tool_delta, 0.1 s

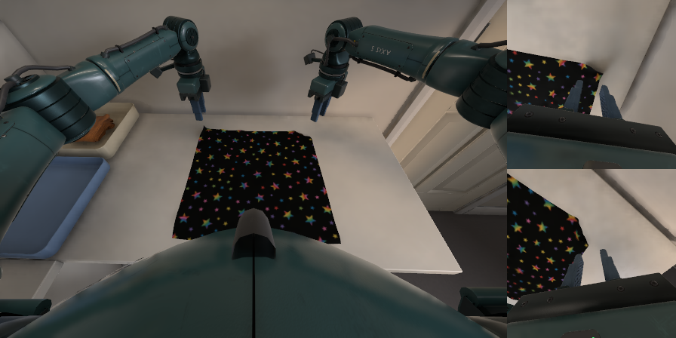R 201 358 501, 0 100 0, 70 0 72, 32. L -166 359 511, 0 100 0, 6 0 100, 32. Base. Head 0 52. Camera 1251, 0 78 62, 100 0 0

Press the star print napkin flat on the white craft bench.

R500498500500500500500 L500501500500500503500 B500500500 E501499
